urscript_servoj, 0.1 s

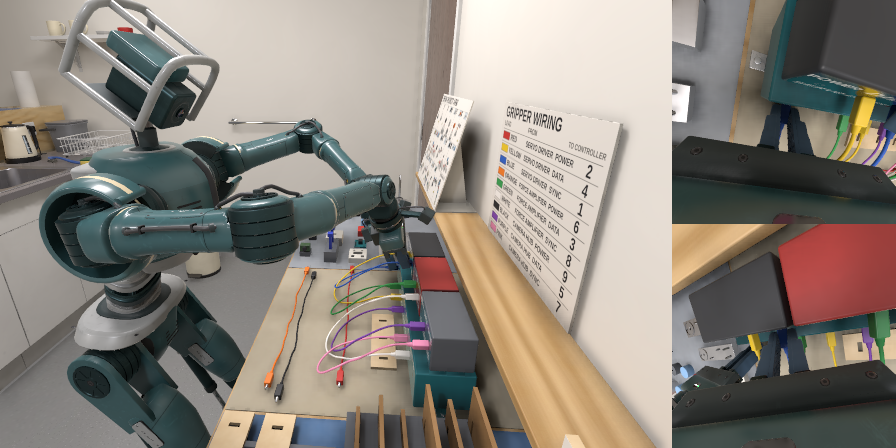R joints 99 16 -99 81 -91 59 -109, 574 29 112, 34 33 -88, -1 -94 -35, 11. L joints 106 36 -119 97 -91 49 -116, 552 130 50, 35 -22 -91, -1 -97 23, 11. Torso joints 358. Base. Camera 491 -765 506, -9 93 -36, 100 9 -1
servoj([1.7271, 0.2859, -1.7251, 1.4067, -1.5886, 1.0240, -1.9105]) # right
rq_move(230) # right
servoj([1.8571, 0.6332, -2.0683, 1.6964, -1.5952, 0.8469, -2.0228]) # left
rq_move(230) # left
set_torso([0.358])
set_base([0.000, 0.000, 0.0000])

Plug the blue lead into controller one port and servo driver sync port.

servoj([1.7266, 0.2854, -1.7264, 1.4098, -1.5904, 1.0235, -1.9065]) # right
rq_move(255) # right
servoj([1.8571, 0.6330, -2.0704, 1.7016, -1.6010, 0.8458, -2.0145]) # left
rq_move(255) # left
